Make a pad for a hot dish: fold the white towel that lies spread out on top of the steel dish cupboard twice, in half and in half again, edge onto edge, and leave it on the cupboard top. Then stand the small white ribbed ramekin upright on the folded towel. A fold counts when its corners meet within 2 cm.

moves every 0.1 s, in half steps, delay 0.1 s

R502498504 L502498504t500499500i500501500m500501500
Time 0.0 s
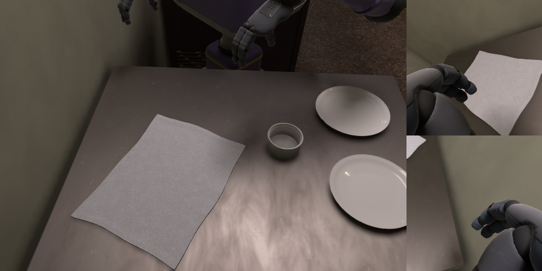C549 R454627483500600499423499437083t517489604i526592607m507592607e460630557 L529612411500600499577500564083t517511604i526408607m507408607e609604447

L499510498500496500500t500489501i500512500m500512500
L496528491500492500500
R499498503 L491552480500484500500t500485501i500512500m500512500
L487578471500478500500t500487500i500511500m500511500
L484594465500474500500t500487500i500512500m500512500
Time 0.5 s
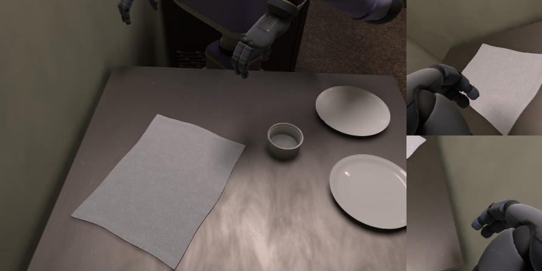C549 R454627483500600499423499437083t517489604i526592607m507592607e460630557 L528621407501600500571500570061t517498606i526421607m507421607e609606448

L485602461498472501500t500494500i500512500m500512500
L485602461498472501500t500495500i500505500m500505500
L484596464501472502500t500501500
L487578471501478502500t500491499i500505499m500502499
L491554480498484501500t500497500i500502500m500502500
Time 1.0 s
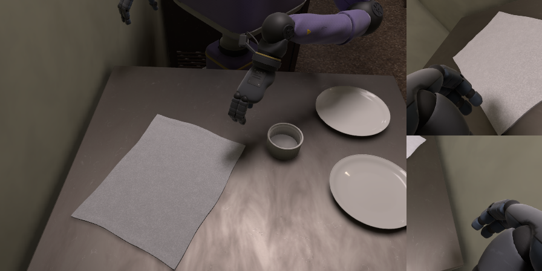C549 R454627483500600500423499437083t517489604i526592607m507592607e460630557 L524648396500600501551499586041t517488606i526432607m507432607e602617452

L496528491t500489499i500509498m500505499
L497508499498496501500t500499500i500502500m500501500
Lt500502500i500499500m500499500
hold
hold
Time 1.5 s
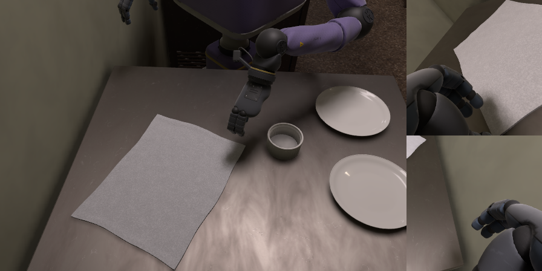C549 R454627483500600500423499437083t517489604i526592607m507592607e460630557 L523654394500600500546500589034t517484605i526435606m507435606e598621453

hold
hold
L502494504
L502492505
hold
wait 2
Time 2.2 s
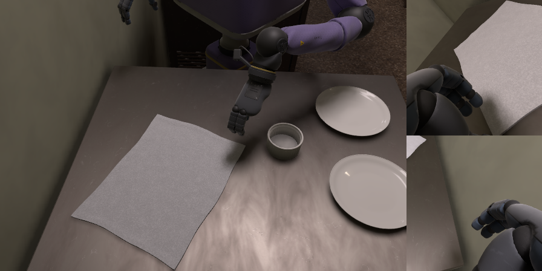C549 R454627483500600500423499437083t517489604i526592607m507592607e460630557 L523654394500600500546500589035t517485605i526434606m507434606e599621453

L495514498
L487532495
L483546492
L484552490
L492544488
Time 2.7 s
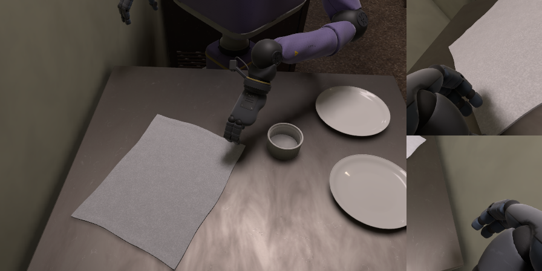C549 R454627483500600500423499437083t517489604i526592607m507592607e460630557 L520663392500600500546500589035t517485605i526434606m507434606e594624454

L499528487
L501512493
hold
hold
L501498502
L500502500
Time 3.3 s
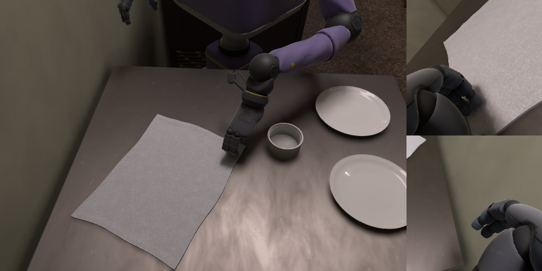C549 R454627483500600499423499437083t517489604i526592607m507592607e460630557 L520668390500600500546500589035t517485605i526434606m507434606e593625454

L502504499
L503506497
L503506497
L501506497
L501508497
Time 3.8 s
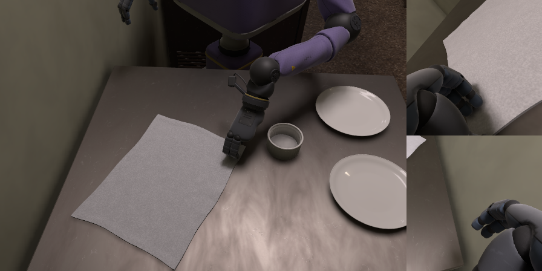C549 R454627483500600500423499437083t517489604i526592607m507592607e460630557 L520670388500600500546500589035t517485605i526434606m507434606e592625454

L500496504
hold
Li500499501m500499501
L502498504
hold
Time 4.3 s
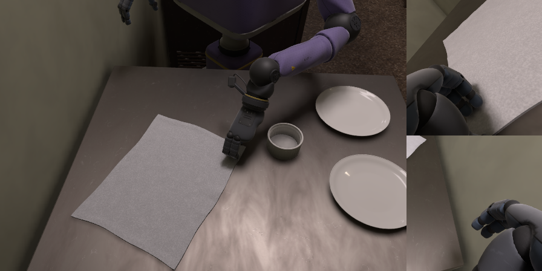C549 R454627483500600500423499437083t517489604i526592607m507592607e460630557 L520670388500600500546500589035t517485605i526434606m507434606e592625454

hold
Lt500495500i500505500m500505500
L501502502
Li500506500m500506500
L500504504t500496501i500506500m500506500
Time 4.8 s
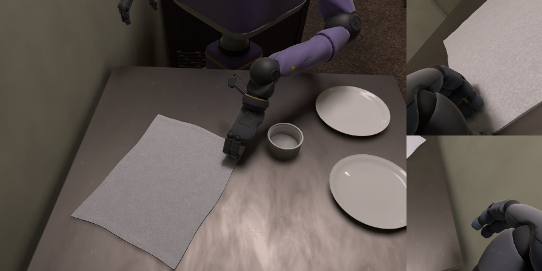C549 R454627483500600499423499437083t517489604i526592607m507592607e460630557 L520670388499600499546501589027t517481605i526438607m507438607e592625454

Lt500497500i500505500m500505500
Lt500497500i500505500m500505500
L502506505t500495500i500505500m500505500
Li500505500m500505500
Lt500496500i500505500m500505500
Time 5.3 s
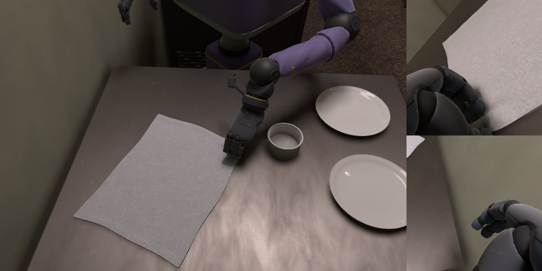C549 R454627483500600500423499437083t517489604i526592607m507592607e460630557 L520670388499600499546501589014t517476606i526446606m507446606e592626454

Lt500495500i500505500m500505500
Lt500495500i500504500m500504500
L502506505t500495500i500504501m500504501
Lt500495500i500504501m500504501
Lt500494499i500504500m500504500
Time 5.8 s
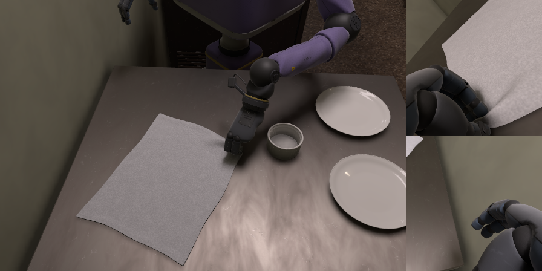C549 R454627483500600499423499437083t517489604i526592607m507592607e460630557 L520670388499600499546501589003t517471606i526452607m507452607e592626454

Lt500493500i500505500m500501500
Lt500497500i500506500
Lt500498499
Li500507499m500500499
Lt500487496i500506497m500504498
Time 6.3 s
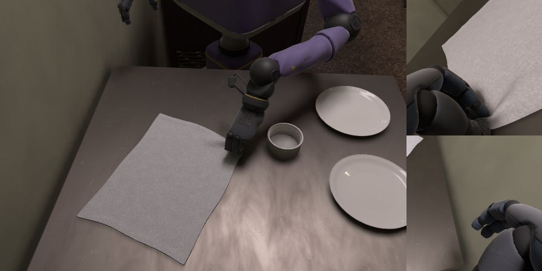C549 R454627483500600500423499437083t517489604i526592607m507592607e460630557 L520670388499600499546501589002t517472607i526454607m507454607e592626454

L501506508t502474491i500513493m500508496
Lt504465484i500520488m500511494
L502506505t504464482i500521487m500512494
hold
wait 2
L511506524
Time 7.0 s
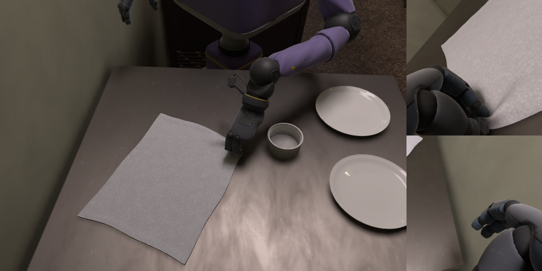C549 R454627483500600499423499437083t517489604i526592607m507592607e460630557 L520670388499600499546501589000t517468606i526455607m507454607e592626454

L520504544501498497500
L528502562503496497500
L533502568502494499500
L532500571502494499500i500521486
L532498571502494499500
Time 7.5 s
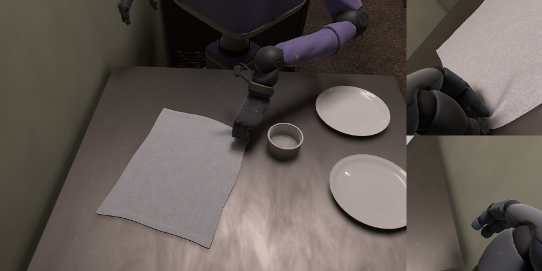C549 R454627483500600500423499437083t517489604i526592607m507592607e460630557 L527670403500600500543500590000t517468606i526454607m507454607e601626463

L532498571502494499500
L534496570502494499500
L532488567499494498500
L527478560499494498500
L517456532500494500500
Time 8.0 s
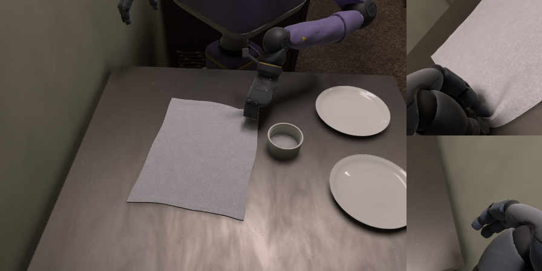C549 R454627483500600500423499437083t517489604i526592607m507592607e460630557 L535667420501600500538499592000t517468606i526454607m507454607e611626476

L503438503m500513493
L496432482502498499500
L492432473e490484449
L491438465500498500500e484484446
L487442457
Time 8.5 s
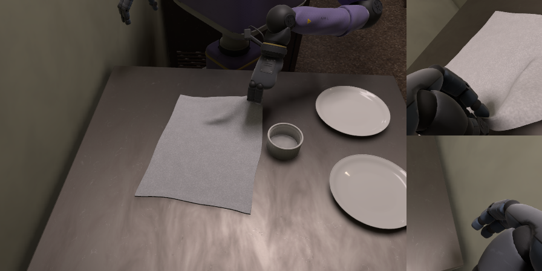C549 R454627483500600500423499437083t517489604i526592607m507592607e460630557 L534651415501600501536499593000t517468606i526454607m507454607e610623467

L486448454500498500500
L486452449
L485460443500498500500
L484466439
L483472438498498501500
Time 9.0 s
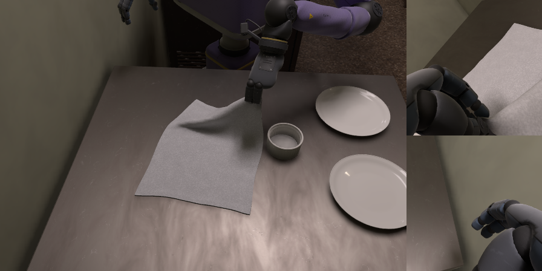C549 R454627483500600499423499437083t517489604i526592607m507592607e460630557 L530640400501600501534498594000t517468606i526454607m507454607e603619454

L483480438497498499500
L481486434
L481492434500498500500
L482500436
L482506436498498501500
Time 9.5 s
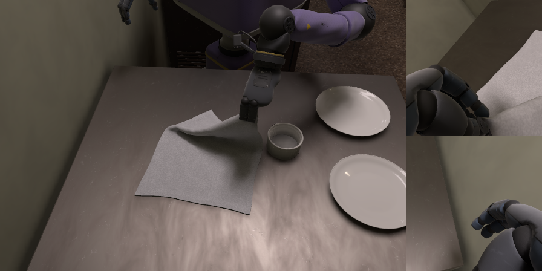C549 R454627483500600500423499437083t517489604i526592607m507592607e460630557 L525637381501600502532498595000t517468606i526454607m507454607e593615443

L484508441
L487506451
L492502473
hold
hold
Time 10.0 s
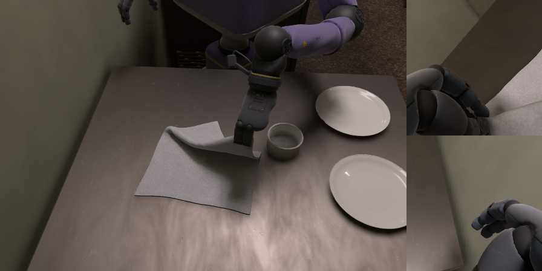C549 R454627483500600500423499437083t517489604i526592607m507592607e460631557 L522639370501600501532499595000t517468606i526454607m507454607e586614439

hold
hold
L501496502500498500500
L502502499
L502514486500496500500
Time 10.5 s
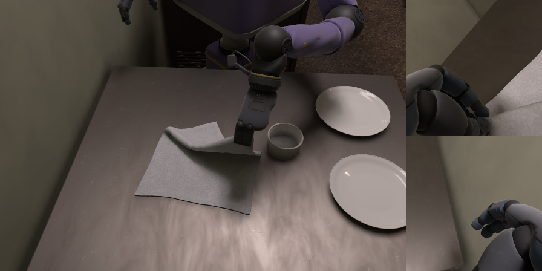C549 R454627483500600500423499437083t517489604i526592607m507592607e460631557 L523640370501600501531499595000t517468606i526454607m507454607e586614440

L503526472498494501500
L502534466498492501500
L501536464498492501500
L503536468498492501500
L502536475498494501500
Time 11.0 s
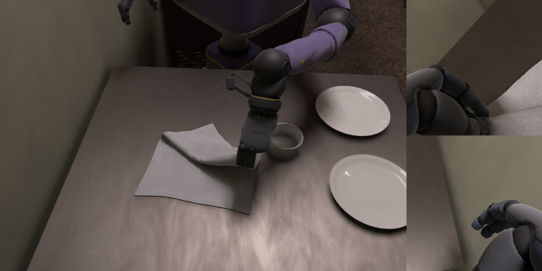C549 R454627483500600500423499437083t517489604i526592607m507592607e460631557 L523648361500600500525500597000t517468606i526454607m507454607e581615439

L500536480498496501500
L500532485498496501500
L500532489498496501500
L499530492500496500500
L499528494500496500500
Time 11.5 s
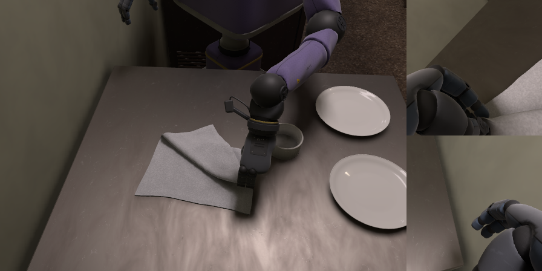C549 R454627483500600499423499437083t517489604i526592607m507592607e460631557 L523660356500600500521500598000t517468606i526454607m507454607e574617439

L498528495
L500526496498498501500
L499520498500498500500
L500510500500498500500
hold
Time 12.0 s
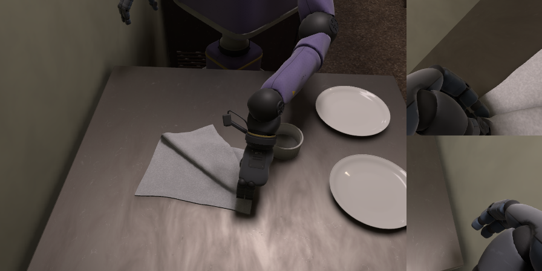C549 R454627483500600500423499437083t517489604i526592607m507592607e460631557 L523666354500600500519500598000t517468606i526454607m507454607e571618439

hold
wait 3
L500494504t504469484i500519488m500510494
L501492502t502486493i500505495m500499498
L500492500t500508499i500487499m500486500
L499490498t500518500i500481500m500481500
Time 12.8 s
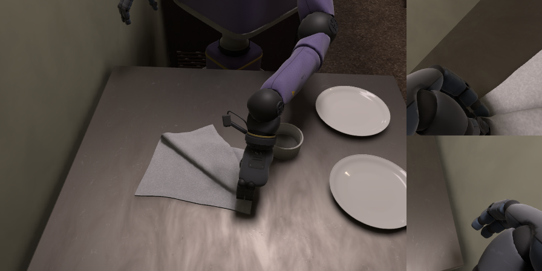C549 R454627483500600500423499437083t517489604i526592607m507592607e460631557 L523666354500600500519500598000t517467606i526453606m507453606e571618439

L498484490t500521500i500480500m500481500
L496476482t500515500i500489500m500489500
L496460486t500506500i500496500m500496500
L498440496500502500500t500501500
L498426516500508500500t500499500i500501500m500501500
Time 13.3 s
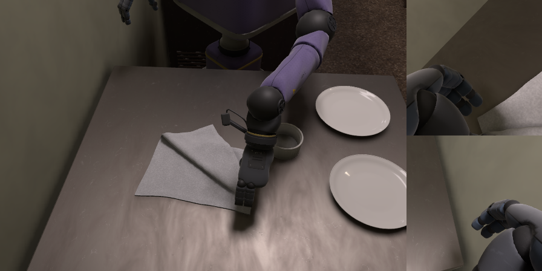C549 R454627483500600500423499437083t517489604i526592607m507592607e460631557 L522660350500600500519500598038t517487606i526433607m507433607e568615437

L494424540500518500500
L489428568500530500500
L488432589500542500500e566492510
L485434599500548500500e565486508
L484434601500548500500
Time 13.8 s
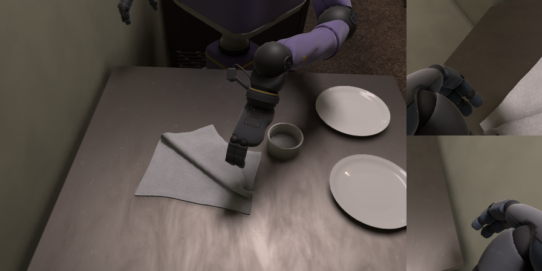C549 R454627483500600499423499437083t517489604i526592607m507592607e460630557 L519639368500600499548501588036t517486606i526434606m507434606e585612438

L483436602502548499500
L483434602502548499500
L483432602502548499500
L484434601503548501500
L484438595503546501500
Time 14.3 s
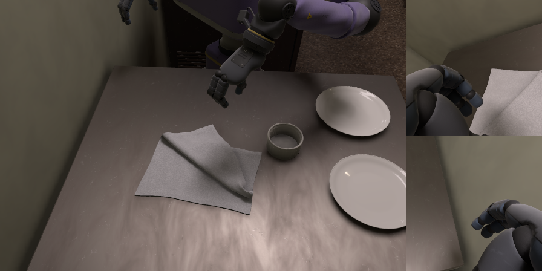C549 R454627483500600500423499437083t517489604i526592607m507592607e460630557 L514622395500600499581500559036t517486606i526434606m507434606e594607438

L487442587500542500500
L488454567500532500500
L492468545503522501500
L495484524
L500494509500504500500
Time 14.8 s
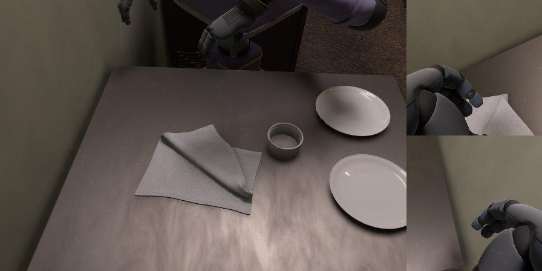C549 R454627483500600500423499437083t517489604i526592607m507592607e460630557 L511612410500600500593500536036t517486606i526434606m507434606e595604436

hold
hold
hold
R500500504e489500500 L500500504
R499506503e474500501 L500506504e504504498
R499514503e470504501 L500514504e505506498
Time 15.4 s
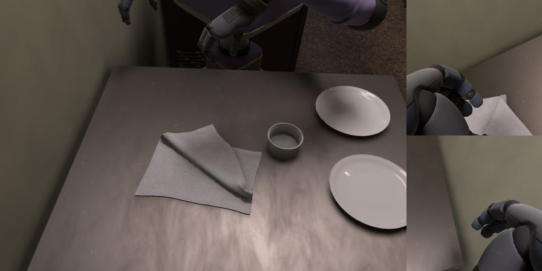C549 R454627483500600500423499436083t517489604i526592607m507592607e457630557 L511613410500600500593500536036t517486606i526434606m507434606e595604436

R501520502e469510499 L501518502e506512495
R502524504e469516499 L501524502e505518496
R500528504e471520498 L501528502e505522496
R499532503e471524498 L502532504e505526496
R501538502e468526497 L502536504e505530496
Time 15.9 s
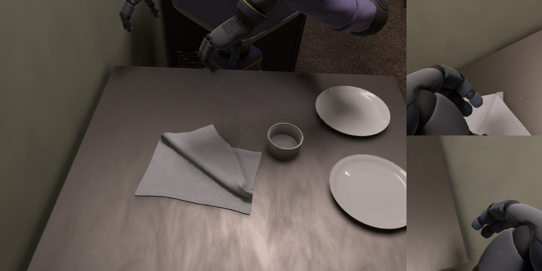C549 R454635483500600500423499436083t517489604i526592607m507592607e449635557 L511620409500600500593500536036t517486606i526434606m507434606e597609435

R501540502e453516497 L500540504e505532496
R499542503e442508498 L500542504e505534496
R498542505e448510497 L501540502e503534497
R500542504e459516497 L501542502e503536497
R496502502 L493500503e496502500
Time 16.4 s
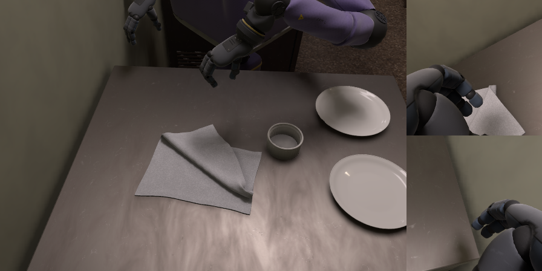C549 R454644483499600500423499436083t517489604i526592607m507592607e440638557 L512629410500600500593500535036t517486606i526434606m507434606e598615435

hold
R500502504
hold
hold
R500498500
R499494492496498500500e489490496
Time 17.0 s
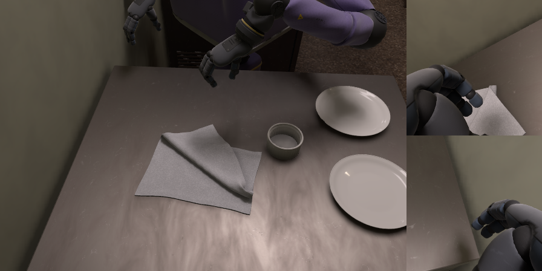C549 R454644483500600500423499436083t517489604i526592607m507592607e441638557 L511629410500600500593500535036t517486606i526434606m507434606e598615435

R497490479487494501500e475478498
R486484473484492503500e463470501
R497504503501500497500
hold
hold
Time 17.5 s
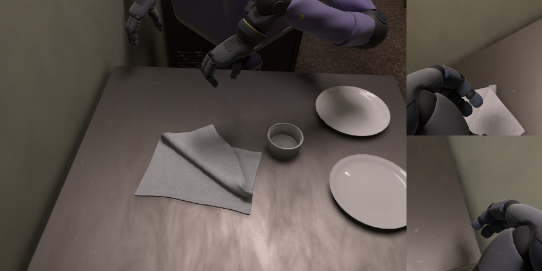C549 R456644482501600498424499435083t517489604i526592607m507592607e440638557 L511629410500600500593500536036t517486606i526434606m507434606e597615435

L497498503
hold
R496498502
Re514508496
hold
R503498503e517510499
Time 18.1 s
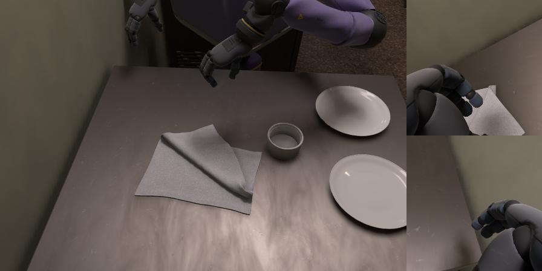C549 R455644482501600498424500435083t517489604i526592607m507592607e441639556 L510630410501600500593500535036t517486606i526434606m507434606e598615435

hold
hold
R499498503
L499498503
R502498504 L498504501
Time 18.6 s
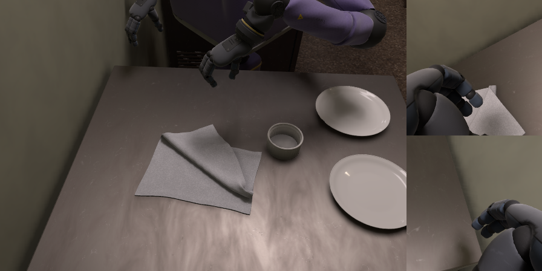C549 R455644482501600498424500435083t517489604i526592607m507592607e443640556 L511630410500600500593500535036t517486606i526434606m507434606e598615435

L496518500
L491538500
L483558497
L480570494
L480574494500498500500
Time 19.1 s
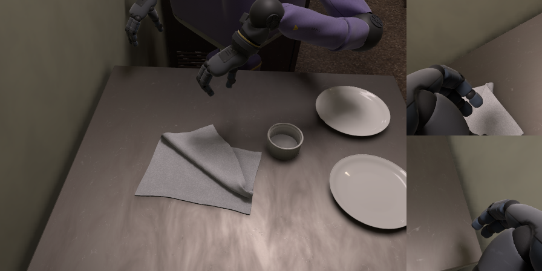C549 R456644482501600498424500435083t517489604i526592607m507592607e443640556 L508640408501600500594500535036t517486606i526434606m507434606e596621437

L480574496
L480576494
L480572494
L485564496
L491554500499498503500
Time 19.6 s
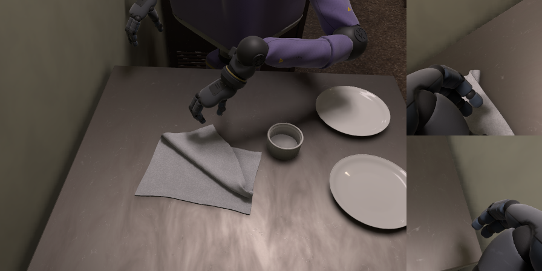C549 R456644482501600498424500435083t517489604i526592607m507592607e443640556 L502661406501600500593499536036t517486606i526434606m507434606e591630441

L497540503
L500524504500500500500
L501512502
L501506502
hold
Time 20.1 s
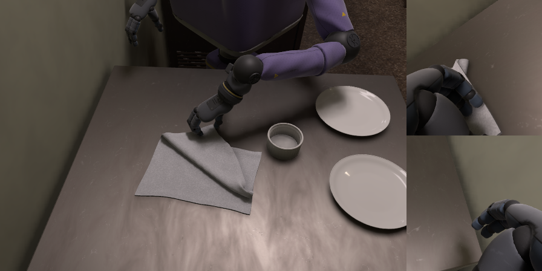C549 R456644482501600498424500435083t517489604i526592607m507592607e443640556 L501670405500600500593500537036t517486606i526434606m507434606e591633443

hold
Lt500497500i500503500m500503500
L501500502t500495500i500505500m500505500
L501502502
L502504504t500496500i500505500m500505500
Lt500496500i500504500m500504500
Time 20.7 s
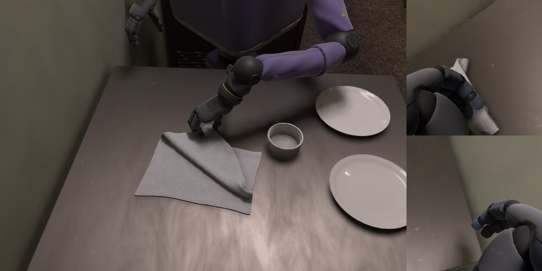C549 R456644482501600498424500435083t517489604i526592607m507592607e443640556 L501670405500600500593500537027t517482606i526438606m507438606e591633443

L502504504t500496500i500504500m500504500
Lt500496500i500504500m500504500
L502506504t500496500i500504501m500504501
Lt500496500i500504501m500504501
Lt500496500i500504501m500504501
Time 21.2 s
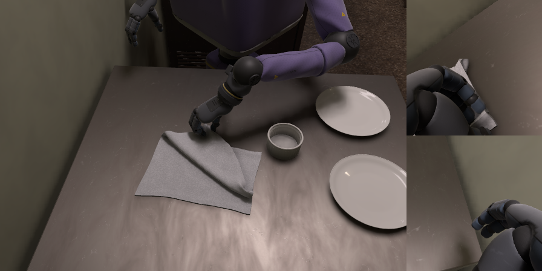C549 R456644482501600498424500435083t517489604i526592607m507592607e443640556 L501670405499600500593501537015t517476606i526445606m507445606e591633443

Lt500496500i500505500m500505500
Lt500495500i500505500m500505500
Lt500495500i500505500m500505500
Lt500495500i500504500m500504500
Lt500495500i500504501m500504501
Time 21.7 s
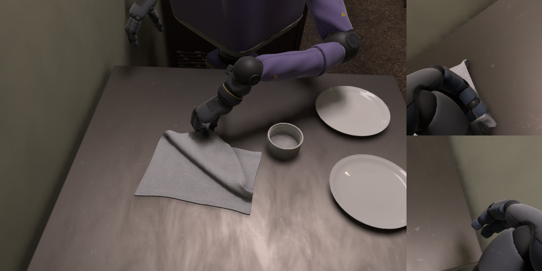C549 R456644482501600498424500435083t517489604i526592607m507592607e443640556 L501670405499600500593501537004t517471606i526452606m507452606e591633443

Lt500494499i500505500m500505500
L502506505t500498499i500503500m500505500
Lt501487496i500507497m500504498
L504506505t502474490i500514492m500508496
Lt504464483i500520487m500512494
Li500521487m500512494
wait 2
L499488498500494500500t504466482
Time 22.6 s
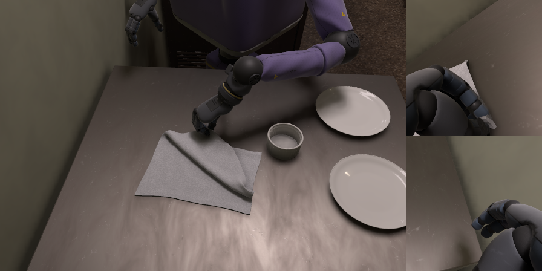C549 R456644482501600498424500435083t517489604i526592607m507592607e443640556 L501670405500600500593500537000t518469606i526454607m507454607e591633443

L495468489500490500500
L490446478498486501500
L487436471497482503500
L483438466497480503500
L477446460497478503500
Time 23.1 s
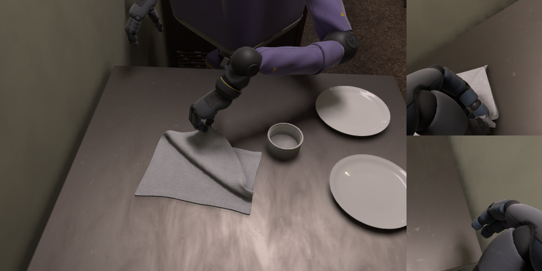C549 R456644482501600498424500435083t517489604i526592607m507592607e443640556 L499659400498600499588502548000t517469606i526454607m507454607e586631439

L472454453497478503500
L469460450497476503500
L466464449496476502500
L463470451496478502500
L458478451497478503500
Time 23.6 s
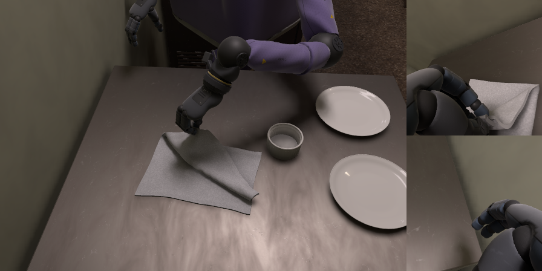C549 R456644482501600498424500436083t517489604i526592607m507592607e443640556 L491648386496600496575505566000t517469606i526454607m507454607e572629434

L454484453497478503500
L450488452497478503500
L451492454497480503500
L455494459495482502500
L462496464496484502500
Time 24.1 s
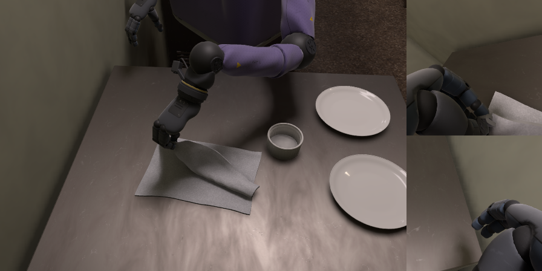C549 R456644482501600498424500436083t517489604i526592607m507592607e443640556 L478646372494600494561509579000t516468606i526454607m507454607e554627432

L478496481
L494496496498496501500
hold
L500496504
hold
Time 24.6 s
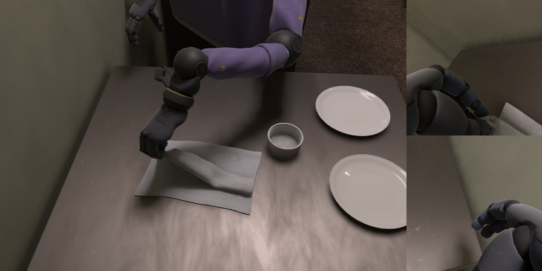C549 R456644482501600498424500435083t517489604i526592607m507592607e443640556 L475646368494600492556510583000t516468606i526454607m507454607e549625432

hold
hold
hold
L489512496502492499500
L477530488504482498500
L470538487505476498500
